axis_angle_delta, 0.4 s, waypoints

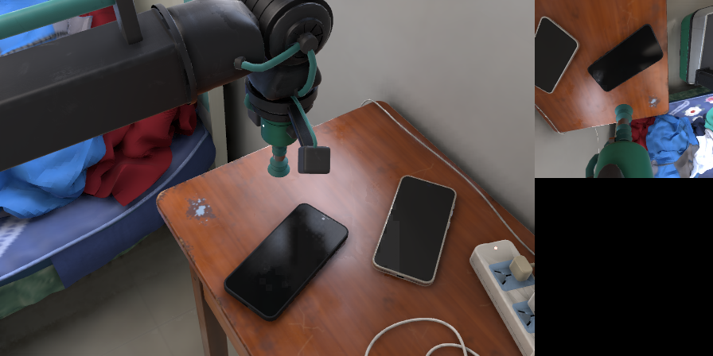R 108 763 861, 0 0 -100, 0 -100 0, 40. Camera 469 525 1334, -56 35 -75, 52 86 1

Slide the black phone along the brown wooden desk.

done
